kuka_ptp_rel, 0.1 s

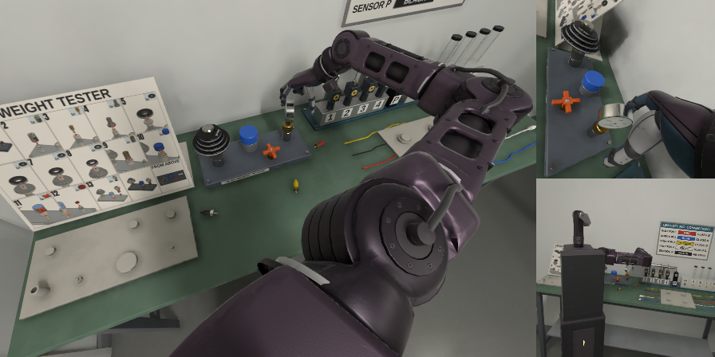R joints 111 105 -113 93 101 -54 -27, 370 -513 151, 0 1 -100, 98 19 0, 76, tips 13 -4 104, 20 82 106, 6 86 105, -8 34 55, -18 33 50. Torso joints 739. Base. Head -50 56. Camera 96 -58 568, 36 -42 -83, -77 -64 0

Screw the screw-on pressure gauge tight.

PTP_REL {A1 -0.76, A2 -1.39, A3 -0.27, A4 2.02, A5 -1.19, A6 1.57, A7 3.36}
GRIP(74.9)
